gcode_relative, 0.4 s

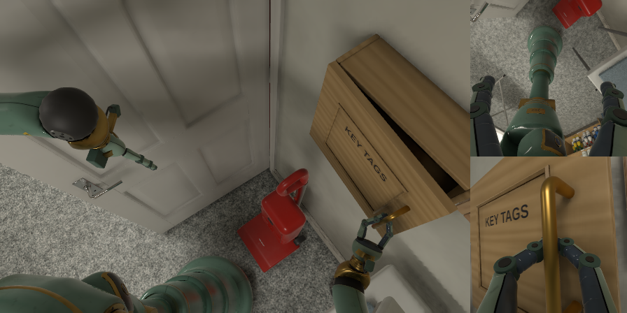R 318 -507 1407, 82 -22 53, -26 -96 0, 0, tips 0 -1 95, 0 2 96. L 303 -31 1544, 0 0 -100, 0 -100 0, 83, tips 0 50 96, 0 -49 97. Camera 158 -310 2048, 34 16 -92, 20 -97 -10

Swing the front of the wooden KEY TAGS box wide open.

T1 G91 G1 X-32.2 Y81.6 Z0.5 A0.2 B0.2 C-8.9 S0.0
T1 M100 (thumb) 0.0 3.2 -4.1
T1 M100 (index) 0.0 -2.3 -7.2
T2 G91 G1 X-0.6 Y0.8 Z0.1
